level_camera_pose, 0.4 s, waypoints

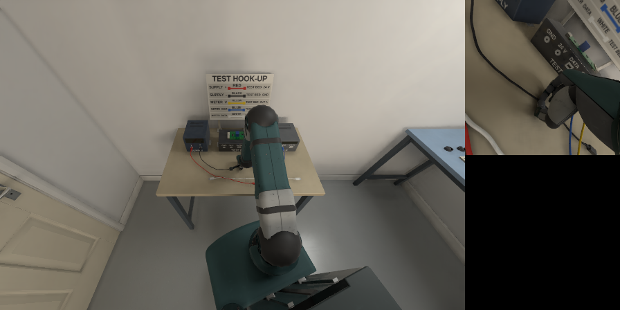R 49 843 610, 2 100 0, -14 0 99, 0, tips 18 40 107, 19 52 108, 7 43 71. Base. Head -20 50. Camera 840, 0 76 65, 100 0 0
R512711403502600500486500599000t500500500i500500500m500500500 B500500500 E500500

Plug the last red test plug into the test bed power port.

R510711402502600500485500599000t502517489i503485490m500500495
